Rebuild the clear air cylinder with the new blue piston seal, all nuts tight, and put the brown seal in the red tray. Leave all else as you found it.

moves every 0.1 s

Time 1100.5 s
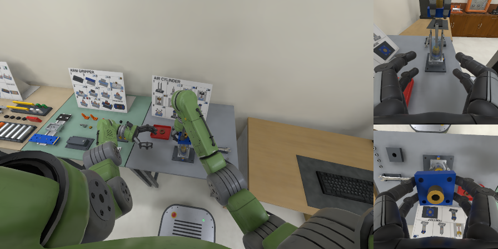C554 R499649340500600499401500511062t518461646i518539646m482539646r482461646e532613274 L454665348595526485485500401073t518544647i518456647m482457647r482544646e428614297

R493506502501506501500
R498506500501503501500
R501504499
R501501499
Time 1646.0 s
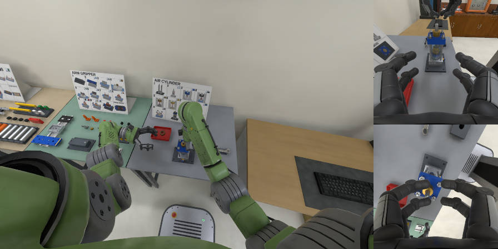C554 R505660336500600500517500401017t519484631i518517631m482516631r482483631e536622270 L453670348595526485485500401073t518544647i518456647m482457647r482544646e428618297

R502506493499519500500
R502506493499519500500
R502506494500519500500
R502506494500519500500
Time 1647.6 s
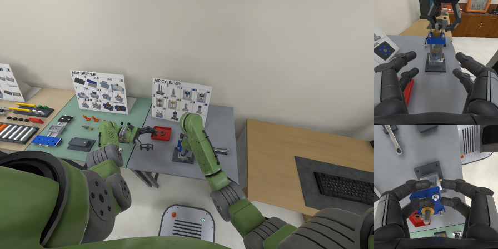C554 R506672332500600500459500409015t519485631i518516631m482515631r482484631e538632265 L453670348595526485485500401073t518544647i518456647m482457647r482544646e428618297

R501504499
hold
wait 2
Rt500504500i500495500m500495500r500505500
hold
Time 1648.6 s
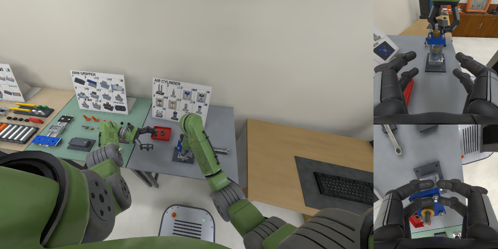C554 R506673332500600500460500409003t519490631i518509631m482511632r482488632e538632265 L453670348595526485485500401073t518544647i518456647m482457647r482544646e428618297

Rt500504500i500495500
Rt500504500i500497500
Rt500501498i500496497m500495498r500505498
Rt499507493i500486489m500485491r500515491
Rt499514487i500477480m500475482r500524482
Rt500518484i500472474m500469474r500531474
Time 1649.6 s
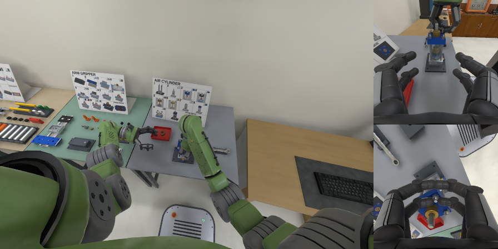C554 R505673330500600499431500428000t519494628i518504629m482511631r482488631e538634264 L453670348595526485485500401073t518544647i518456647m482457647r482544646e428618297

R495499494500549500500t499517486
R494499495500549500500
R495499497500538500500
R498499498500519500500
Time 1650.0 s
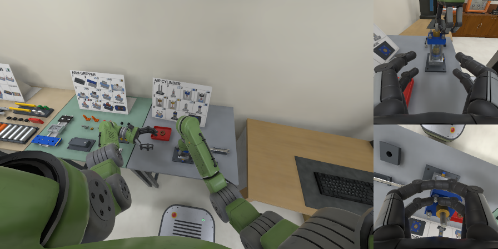C554 R503673329500600499401500485000t519494629i518504629m482511631r482488631e537635264 L454670348595526485485500401073t518544647i518456647m482457647r482544646e428618297

R500499498
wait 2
Rt500515488i500476480m500472477r500529477
Rt500506495i500489491m500483488r500518488
Rt500495500i500505499m500498497r500503497
Rt500490502i500512502m500504500r500497500
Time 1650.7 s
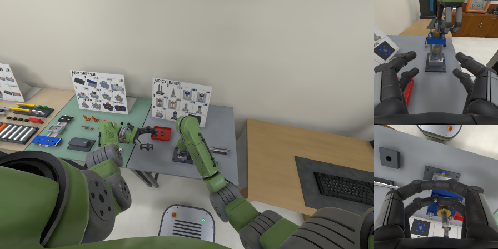C554 R502673329500600499401500489000t519493628i518504628m482511631r482488631e536635265 L453670348595526485485500401073t518544647i518456647m482457647r482544646e428618297

Rm500505499r500496499
Rm500506500r500496500
Ri500503501m500503500r500498500
Rt499500500
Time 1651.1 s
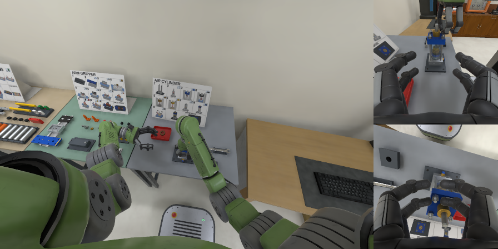C554 R502673329500600499401500489015t519484631i518515630m482516630r482484630e537635265 L453670348595526485485500401073t518544647i518456647m482457647r482544646e428618297

R503500500500490500500m500499500
R505500500500472500500
R507499501500457501500
R508498502500452501500
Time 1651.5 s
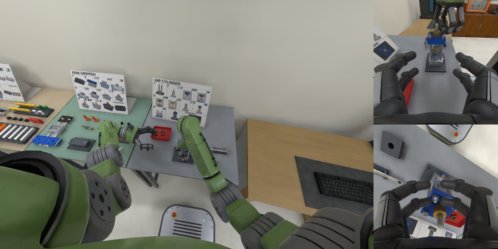C554 R503673329500600499407500464014t518485630i518515631m482516630r482484630e537635264 L454670348595526485485500401073t518544647i518456647m482457647r482544646e428618297

R507499503501451500500
R506500504501451500500
R504500504500462500500
R502499502500481500500
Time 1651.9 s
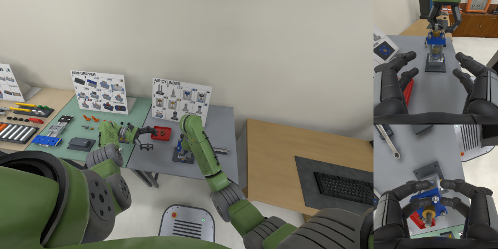C554 R506673331500600499455500411014t518485630i518515631m482515630r482484630e538633265 L453670348595526485485500401073t518544647i518456647m482457647r482544646e428618297

hold
hold
Rt500503500i500497500m500498500r500503500
Rt500505500i500495500m500496500r500505500
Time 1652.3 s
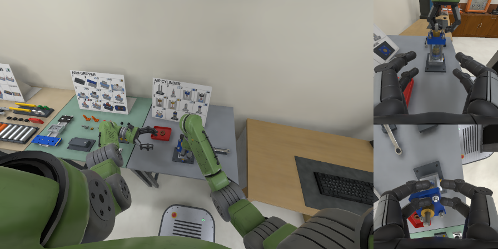C554 R506673332500600500459500409014t518485630i518515631m482515630r482484630e538632265 L453670348595526485485500401073t518544647i518456647m482457647r482544646e428618297

Ri500495500
Rt500504500i500495500m500496500r500505500
Rt500503500i500495500m500496500r500501500
Rt500503500i500495500m500500501r500500499
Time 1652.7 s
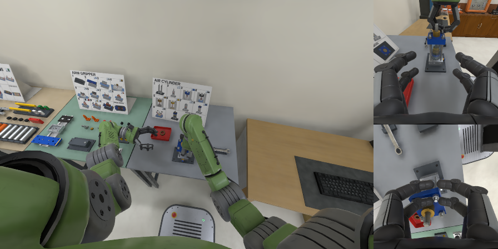C554 R506673332500600500459500409002t518491631i518509631m482512631r482488631e538632265 L453670348595526485485500401073t518544647i518456647m482457647r482544646e428618297

Rt500503500i500495500r500500499
Rt500504500m500501500
Rt500501499i500497498m500496498r500503498
Rt500507494i500487491m500486492r500513492
Rt500515488i500476481m500475483r500524484
Rt501520483i500471473m500469473r500531474
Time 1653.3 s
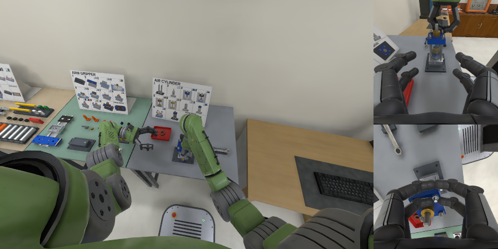C554 R506673332500600500459500409000t518494630i518505630m482511631r482487630e538632265 L453670348595526485485500401073t518544647i518456647m482457647r482544646e428618297

R501499498500503500500t501519484m500469473
R500499496500519500500r500532474
R498499494500537500500t499518485i500472475
R496499493500547500500
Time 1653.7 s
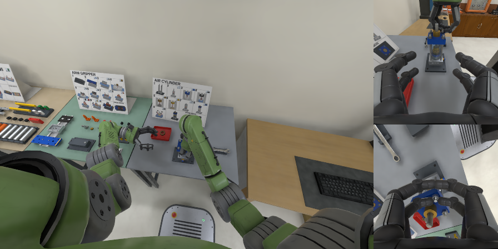C554 R506673331500600500444500417000t519495629i518504629m482511631r482487631e538633264 L454670348595526485485500401073t518544647i518456647m482457647r482544646e428618297

R495499494500549500500
R494499495500549500500
R494500495500546500500
R496500496500530500500r500532473
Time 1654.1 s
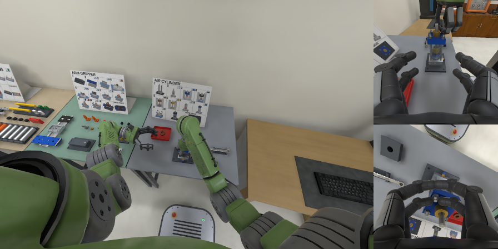C554 R503673329501600500402500479000t518495629i518504629m482511631r482487631e537635264 L453670348595526485485500401073t518544647i518456647m482457647r482544646e428618297

hold
R501500499500503501500r500533472
R501500499
hold
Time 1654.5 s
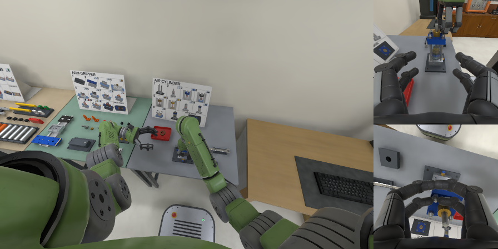C554 R502673329500600500401500490000t518495629i518504629m482512631r482487632e537636265 L453670348595526485485500401073t518544647i518456647m482457647r482544646e428618297

hold
R501500499500500500500t500512490i500480483m500475480r500526480
Rt500500497i500497495m500490492r500511492
Rt500491501i500510501m500503499r500499498
Rt500490502i500512502m500505499r500497499
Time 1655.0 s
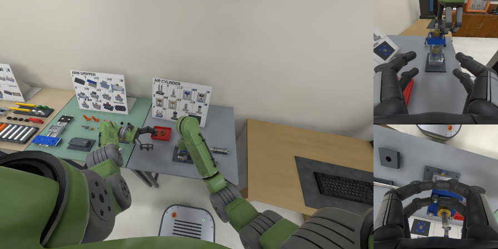C554 R502673329500600500401500489000t518492628i518505628m482512630r482487631e537636265 L453670348595526485485500401073t518544647i518456647m482457647r482544646e428618297

Rm500505500
hold
Rm500501500
hold
R501498498
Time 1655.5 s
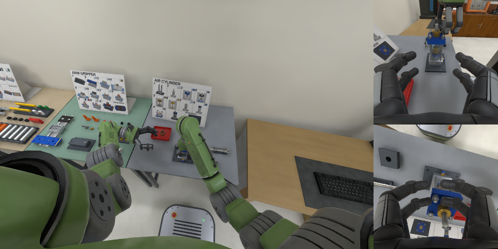C554 R502673329500600500401500490016t518484631i518515631m482516630r482484631e537636265 L453670348595526485485500401073t518544647i518456647m482457647r482544646e428618297

R501496498
Re499493501
hold
hold
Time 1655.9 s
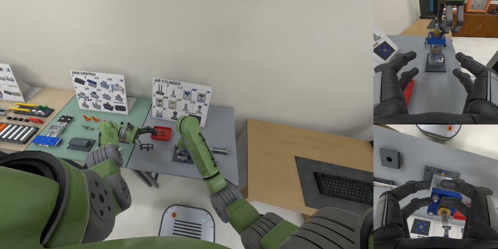C554 R502672329500600500401500490016t518484631i518515631m482516630r482484631e537635264 L453670348595526485485500401073t518544647i518456647m482457647r482544646e428618297

hold
R501497499i500501500
R501494499
R500491499500501500500
R499489499500502500500
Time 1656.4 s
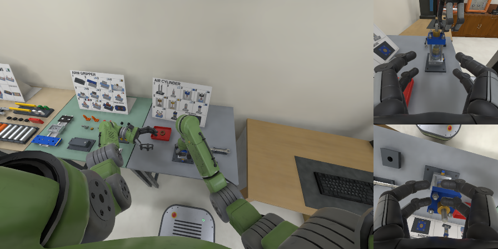C554 R502670329500600500401500490017t518484631i518516631m482516630r482484631e537634265 L453670348595526485485500401073t518544647i518456647m482457647r482544646e428618297

R494490499500506500500
R490492498500511500500
R487494498500515500500
R486496499500517500500
